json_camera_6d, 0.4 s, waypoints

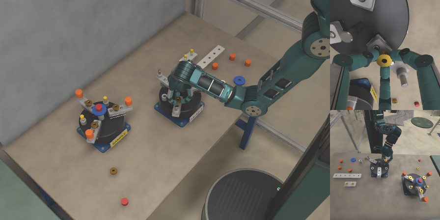R 55 -46 1394, -2 61 80, 13 79 -60, 23, tips 0 -21 153, 16 9 152, -17 10 153. Camera 1221, 1 -60 -80
{"arm": {"position": [0.055, -0.046, 1.394], "rotation": [0.991, -0.097, 0.094, 0.134, 0.790, -0.598], "gripper": 0.023, "thumb": [0.000, -0.021, 0.153], "index": [0.016, 0.009, 0.152], "middle": [-0.017, 0.010, 0.153]}}

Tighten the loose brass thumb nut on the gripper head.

{"arm": {"position": [0.055, -0.047, 1.394], "rotation": [0.922, 0.312, -0.228, -0.387, 0.734, -0.558], "gripper": 0.008, "thumb": [0.000, -0.010, 0.148], "index": [0.005, 0.003, 0.146], "middle": [-0.002, 0.001, 0.145]}}
